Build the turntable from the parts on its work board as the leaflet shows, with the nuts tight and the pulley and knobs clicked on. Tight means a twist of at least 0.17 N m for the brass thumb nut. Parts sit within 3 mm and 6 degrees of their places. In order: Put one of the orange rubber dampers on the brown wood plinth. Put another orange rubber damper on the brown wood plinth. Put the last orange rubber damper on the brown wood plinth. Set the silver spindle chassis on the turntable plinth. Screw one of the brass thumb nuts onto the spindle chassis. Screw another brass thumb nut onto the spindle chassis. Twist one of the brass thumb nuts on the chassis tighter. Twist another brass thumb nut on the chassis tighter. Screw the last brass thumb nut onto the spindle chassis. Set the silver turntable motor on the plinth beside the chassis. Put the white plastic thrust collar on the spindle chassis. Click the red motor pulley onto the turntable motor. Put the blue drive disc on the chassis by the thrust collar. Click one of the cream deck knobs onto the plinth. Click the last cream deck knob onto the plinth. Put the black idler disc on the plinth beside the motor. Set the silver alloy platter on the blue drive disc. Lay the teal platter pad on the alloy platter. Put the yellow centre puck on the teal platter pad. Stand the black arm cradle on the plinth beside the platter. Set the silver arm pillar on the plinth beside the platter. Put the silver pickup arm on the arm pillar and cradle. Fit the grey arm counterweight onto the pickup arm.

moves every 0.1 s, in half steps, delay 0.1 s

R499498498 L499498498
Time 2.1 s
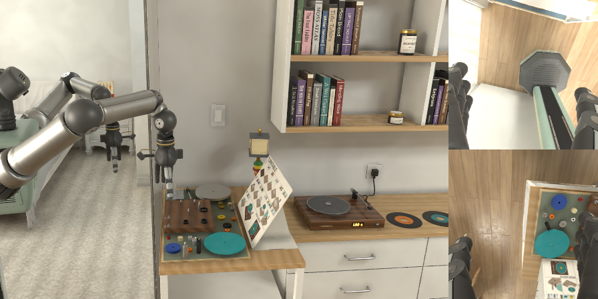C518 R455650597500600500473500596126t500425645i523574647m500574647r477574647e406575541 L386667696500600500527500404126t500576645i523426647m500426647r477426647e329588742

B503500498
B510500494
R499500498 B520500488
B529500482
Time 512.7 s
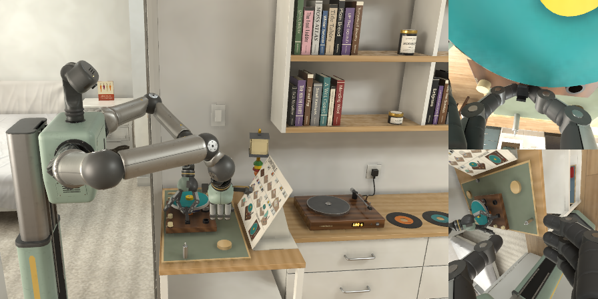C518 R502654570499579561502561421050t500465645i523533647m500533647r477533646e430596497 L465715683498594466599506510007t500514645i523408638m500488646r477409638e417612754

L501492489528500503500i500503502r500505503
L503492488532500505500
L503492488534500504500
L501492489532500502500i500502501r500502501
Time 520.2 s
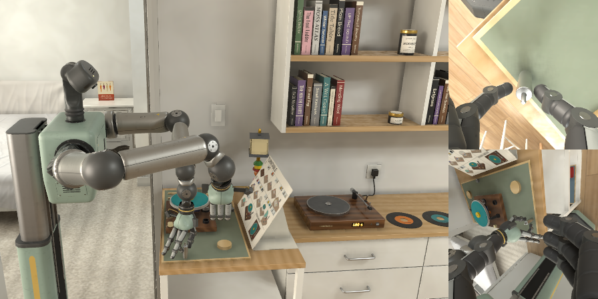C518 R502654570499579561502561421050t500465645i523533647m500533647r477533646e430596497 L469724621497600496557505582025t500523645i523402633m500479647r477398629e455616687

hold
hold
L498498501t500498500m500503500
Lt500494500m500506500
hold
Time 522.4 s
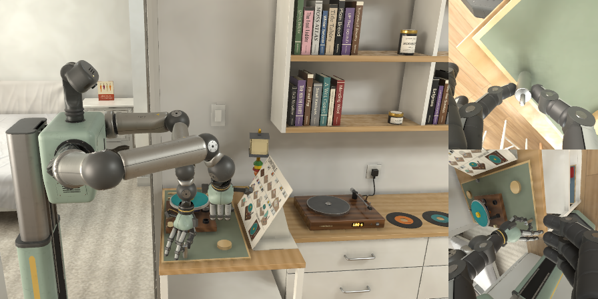C518 R502654570499579561502561421050t500465645i523533647m500533647r477533646e430596497 L469724621497600496557505582015t500518645i523418643m500485646r477421645e455616687

L498460504i500503501
L505440522500492500500
L513428551500480500500i500503501e488452553
L522442579498462501500
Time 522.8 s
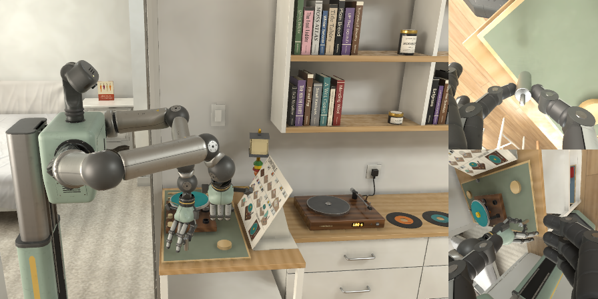C518 R502654570499579561502562421050t500465645i523533647m500533647r477533646e430596497 L470715624497600496553505585015t500518645i523421645m500485646r477423645e454612690

L532468600500440500500
L533492609500426500500
L532498607500422500500
L531496606500422500500e471508579
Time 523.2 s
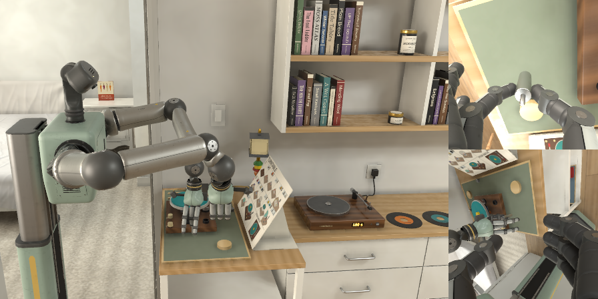C518 R502654570499579561502561421050t500465645i523533647m500533647r477533646e430596497 L477709646500600494509506599015t500518645i523422645m500485646r477423645e450608709

L527494601500424500500e469504571
L527494598500428500500e471508559
L527500594500432500500e471512554
L524502581500448500500e477508539
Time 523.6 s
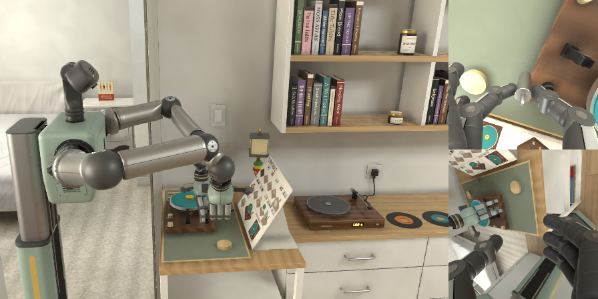C518 R502654570499579561502561421050t500465645i523533647m500533647r477533646e429596497 L483708667502600495454506589015t500518645i523422645m500485646r477423645e443610726

L516500562500474500500
L509498537502490499500
L502498516
hold
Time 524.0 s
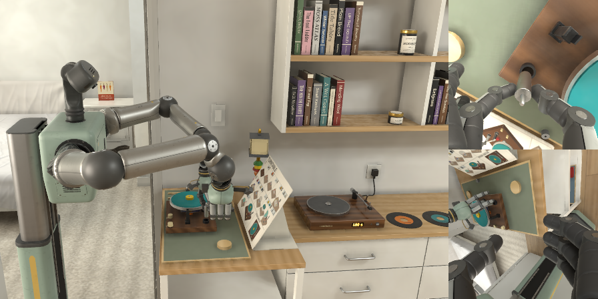C518 R502654570499579561502561421050t500465645i523533647m500533647r477533646e430596497 L487709679503600496438506578015t500518645i523422645m500485646r477423645e438611733

hold
L496498501500500500500
L496502501
L494508502
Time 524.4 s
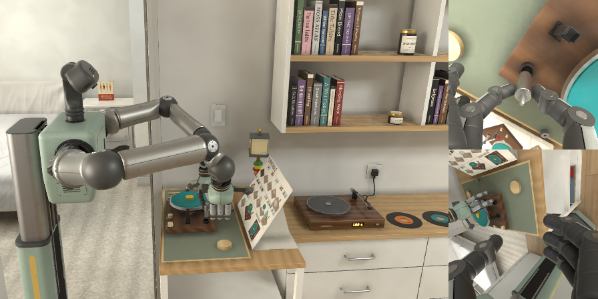C518 R502654570499579561502561421050t500465645i523533647m500533647r477533646e429596497 L487709679503600496438505578015t500518645i523422645m500485646r477423645e438611733

L494512502
L496512501
L498510501
L497508502
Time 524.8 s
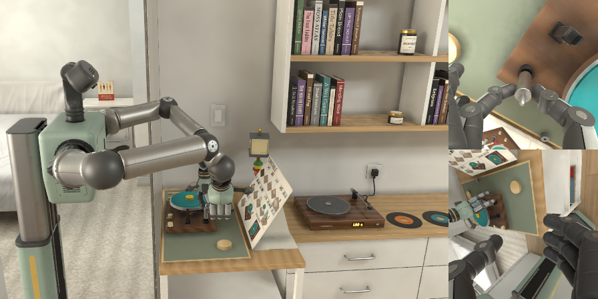C518 R502654570499579561502561421050t500465645i523533647m500533647r477533646e430596497 L486711679503600496438505579015t500518645i523422645m500485646r477423645e438612733

L497504502
hold
hold
L497498500
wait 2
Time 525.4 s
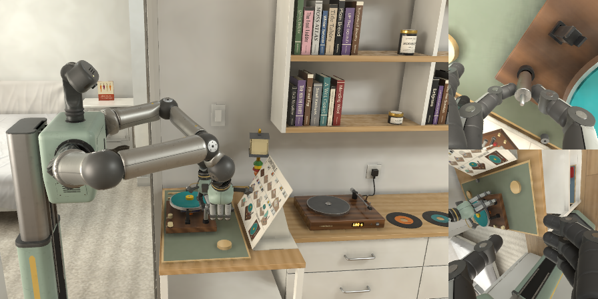C518 R502654570499579561502561421050t500465645i523533647m500533647r477533646e430596497 L486712679503600496438505579015t500518645i523422645m500485646r477423645e438613733

hold
L497500505
L495502507
L497502505
hold
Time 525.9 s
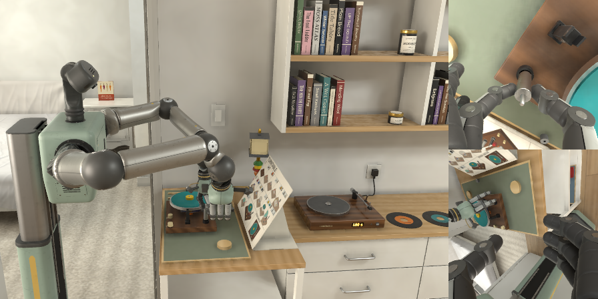C518 R502654570499579561502561421050t500465645i523533647m500533647r477533646e430596497 L486713679503600496438505579015t500518645i523422645m500485646r477423645e438613734

hold
hold
L499498498
hold
L499498498
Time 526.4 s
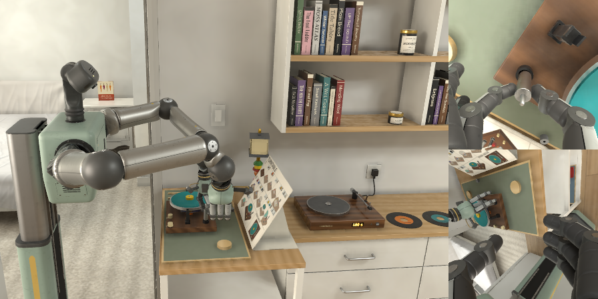C518 R502654570499579561502561421050t500465645i523533647m500533647r477533646e430596497 L486713679503600496438505579015t500518645i523422645m500485646r477423645e438613734

hold
L497500500
hold
L498502501
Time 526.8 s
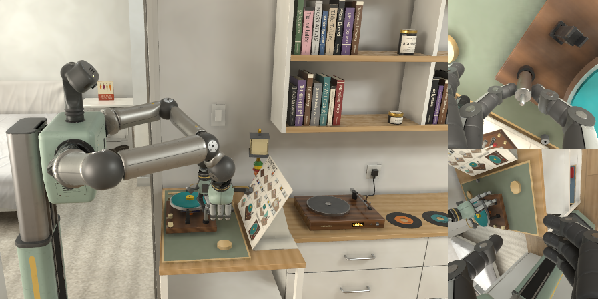C518 R502654570499579561502561421050t500465645i523533647m500533647r477533646e430596497 L486713679503600496438505579015t500518645i523422645m500485646r477423645e439613733

L498504501
L497504502
L497506502
hold
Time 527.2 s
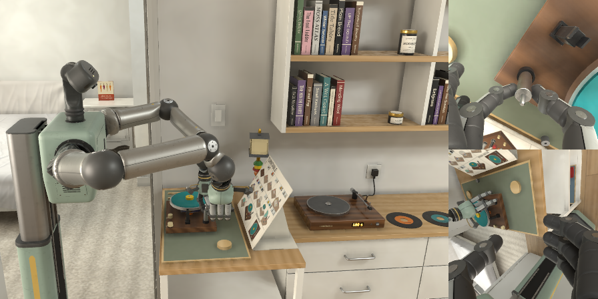C518 R502654570499579561502561421050t500465645i523533647m500533647r477533646e430596497 L486714679503600496438505579013t500517644i523422645m500486646r477423645e439614733

hold
hold
L498502501
L498506501
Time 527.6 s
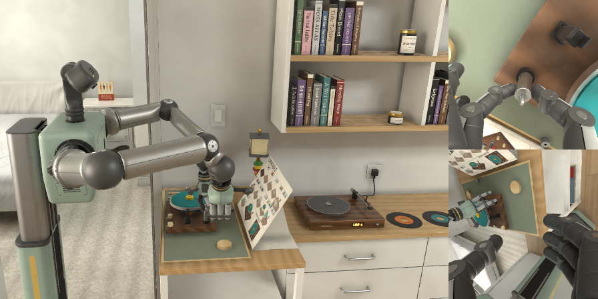C518 R502654570499579561502561421050t500465645i523533647m500533647r477533646e430596497 L486715679503600496438505579015t500518644i523422645m500485647r477423645e439614733

L498506501
L497504502
L497502502
Lt500495499m500507498
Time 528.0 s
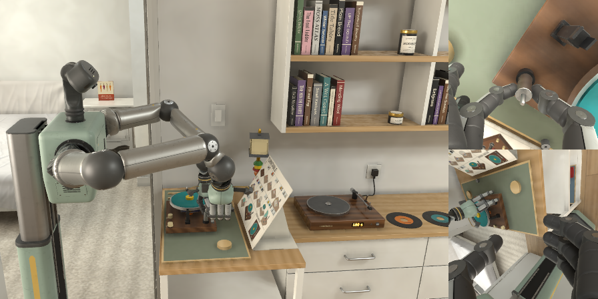C518 R502654570499579561502561421050t500465645i523533647m500533647r477533646e430596497 L486716679503600496438505579010t500516644i523422645m500488646r477423645e439615733

L498500501t500499500m500501500
Lt500501500m500499500
Lt500501500m500499500
L497500502t500501500m500499500
Lt500501500m500499500
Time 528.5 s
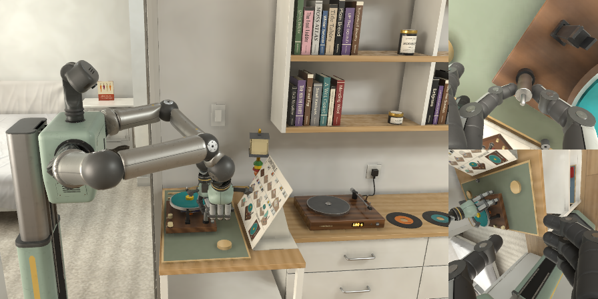C518 R502654570499579561502561421050t500465645i523533647m500533647r477533646e430596497 L486716679503600496438505579015t500518645i523422645m500485647r477423645e439615733

Lt500503500m500497500
Lt500505499m500496499
hold
Lt500502500i500492496m500497500r500492496
Li500484491r500484491
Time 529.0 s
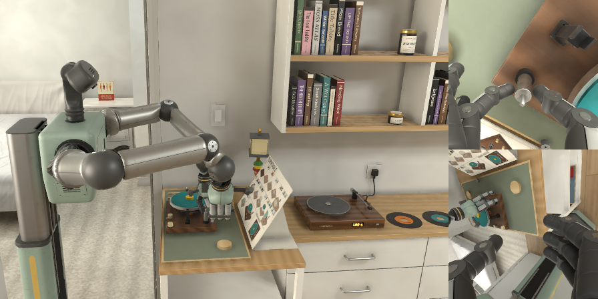C518 R502654570499579561502561421050t500465645i523533647m500533647r477533646e430596497 L486716679503600496438505579023t500522644i523422645m500481646r477423645e439615733

Li500483490r500483490
Li500484490r500484489
Li500490493m500499500
Li500493494r500493494
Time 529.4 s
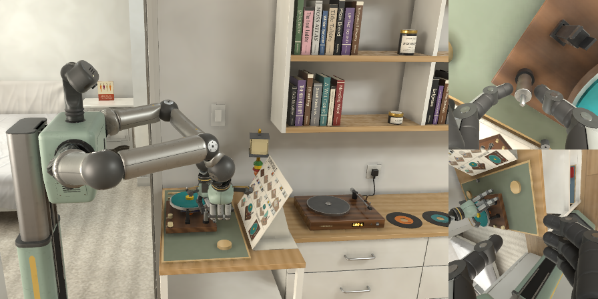C518 R502654570499579561502561421050t500465645i523533647m500533647r477533646e430596497 L486716679503600496438505579025t500523644i523405635m500480646r477405635e439615733

L498494501r500496497
L497472500r500497498
L496450501
L496442501i500498498
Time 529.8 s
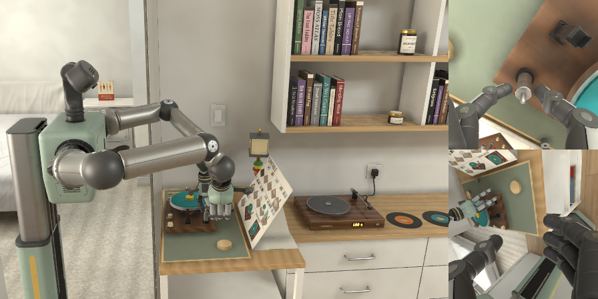C518 R502654570499579561502561421050t500465645i523533647m500533647r477533646e430596497 L486714679504600496438505579026t500523645i523402633m500479646r477397629e438614733

L496446501i500495496
L497466502e499478496
L498488501
hold
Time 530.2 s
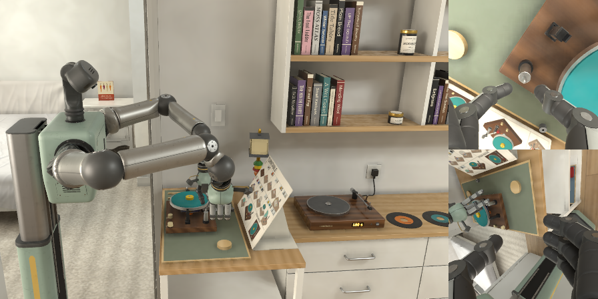C518 R502654570499579561502561421050t500465645i523533647m500533647r477533646e429596497 L486704679504600496438506578026t500523645i523400632m500479646r477397629e437609734

hold
hold
Lt500508503m500492502
Lt500525506m500475505
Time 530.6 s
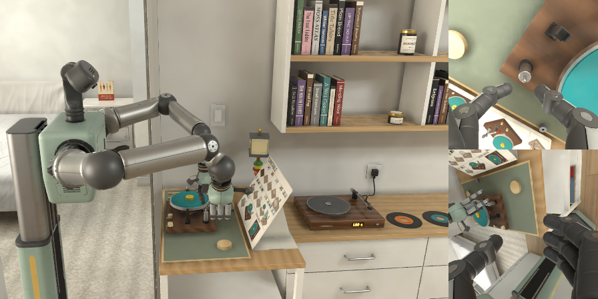C518 R502654570499579561502561421050t500465645i523533647m500533647r477533646e430596497 L486704679503600496438505579026t500523645i523398630m500479646r477397629e437608734

Lt500538504m500463503
Lt500542499m500457498
Lt500531496m500469495
Lt500519496m500482496
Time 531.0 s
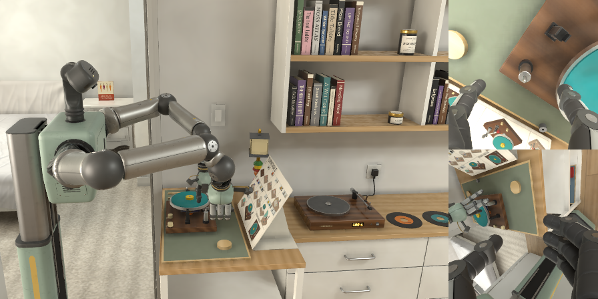C518 R502654570499579561502561421050t500465645i523533647m500533647r477533646e430596497 L486704679503600496438505579105t500560649i523398630m500437650r477397629e437608734

Lt500512496
hold
L495496504t500502498m500502500
L494488518500498500500t500496499m500506500e492484506
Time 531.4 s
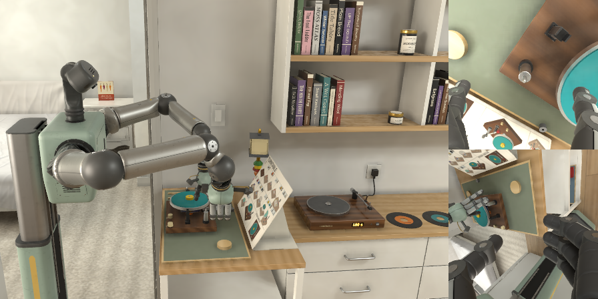C518 R502654570499579561502561421050t500465645i523533647m500533647r477533646e430596497 L486704679503600496438505579126t500574646i523398630m500426647r477397629e437608734

L490480536497494500500t500493500m500509500e478472520
L480484565496482498500t500491500m500510500e456484548
L470494591493470498500t500490500m500510500e435506572
L464500608490462497500t500491499m500510499e418518583
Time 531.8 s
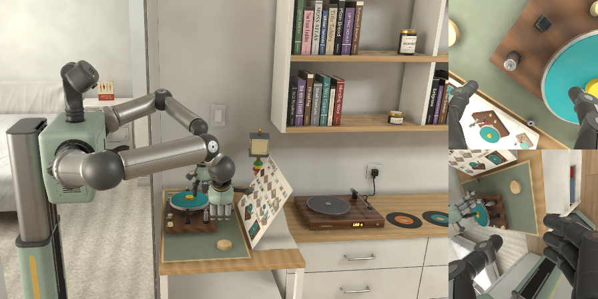C518 R502655570499579562502562421050t500465645i523533647m500533647r477533646e430596497 L483701689505600494431507572111t500566646i523398630m500437647r477397629e432604740

L462502612490456497500t500493499m500510499e413518574
L462502612492454499500t500494500m500511500
L465500607490454500500t500494500m500511500
L467498606488454502500t500493500m500512496
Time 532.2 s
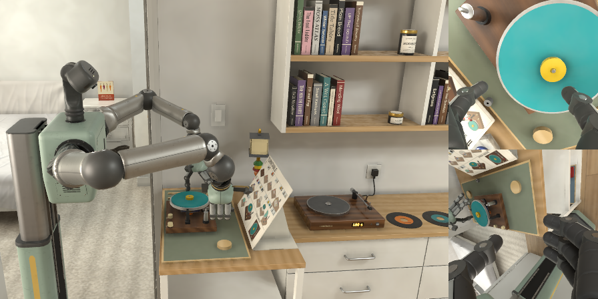C518 R502654570499579561502561421050t500465645i523533647m500533647r477533646e430596497 L476701713509599489412513545090t500558645i523398630m500450646r477397629e412608757

L464496608488454502500t500492500m500512491
L463498611488454502500t500491500m500511487e420520531
L466500614488454502500t500491498m500510488e426516523
L468504610487454503500t500491494m500509492e440516515
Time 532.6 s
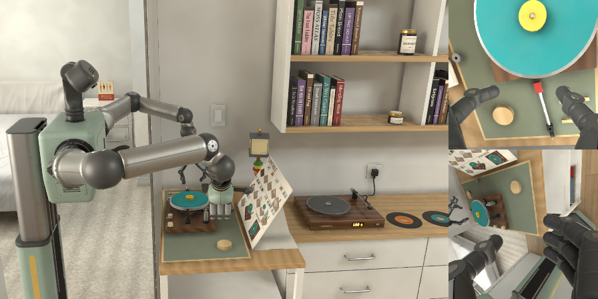C518 R502654570499579561502561421050t500465645i523533647m500533647r477533646e430596497 L469701737513598484402515511066t500550645i523398630m500466636r477397629e392614767

L470512606488454504500t500491491m500510496
L473536591490462503500t500491489m500510499
L475564568493472503500t500490488m500510500
L483578539497484502500t500490491m500505500
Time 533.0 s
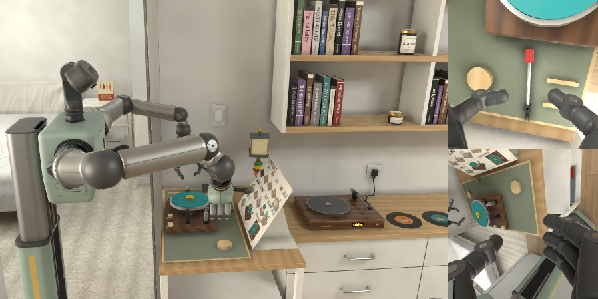C518 R502654570499579561502561421050t500465645i523533647m500533647r477533646e430596497 L463707758516596479403512480042t500537635i523398630m500477630r477397629e380618769

L492578516t500492495m500505500
L497562502t500493499
L497546500t500494501
L497522500t500493501
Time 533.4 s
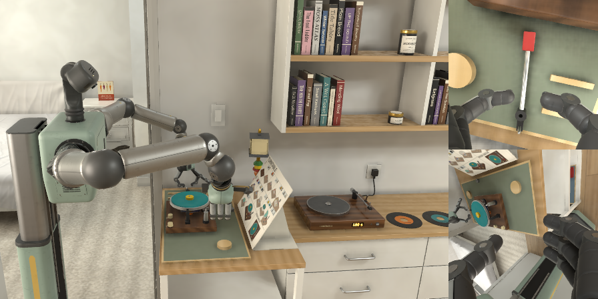C518 R502654570499579561502561421050t500465645i523533647m500533647r477533646e430596497 L461722762516596479404510475027t500528628i523398630m500483631r477397629e381622769

L499506498
Lt500495500
Lt500496500
Lt500498500
